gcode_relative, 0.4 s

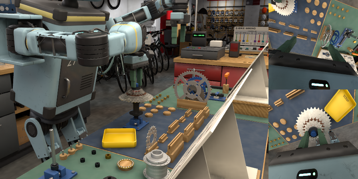R 354 28 190, 1 0 -100, -18 -98 0, 30. L 464 238 358, 0 0 -100, 0 100 0, 110. Camera 833 -931 451, -44 86 -26, 89 45 0

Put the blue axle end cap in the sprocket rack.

T1 G91 G1 X0.1 Y0.0 Z0.0 A-0.2 B0.3 C-7.4 S31.9
